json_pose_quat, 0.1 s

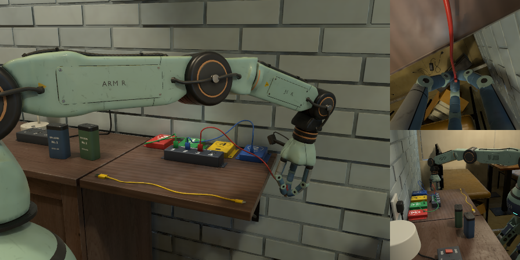R 467 -466 763, 1 19 -98, 44 -88 -16, 3, tips 0 -9 147, 9 6 147, -7 4 146. Base. Camera -418 -411 1159, 94 22 -26, 23 -97 1
{"arm": {"position": [0.467, -0.466, 0.763], "rotation": [0.090, -0.969, -0.226, -0.027], "gripper": 0.003, "thumb": [0.000, -0.009, 0.147], "index": [0.009, 0.006, 0.147], "middle": [-0.007, 0.004, 0.146]}, "base": [0.000, 0.000, 0.000]}

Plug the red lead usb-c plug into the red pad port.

{"arm": {"position": [0.468, -0.469, 0.788], "rotation": [0.091, -0.969, -0.227, -0.026], "gripper": 0.000, "thumb": [0.000, -0.003, 0.144], "index": [0.001, -0.002, 0.142], "middle": [0.000, 0.000, 0.142]}}
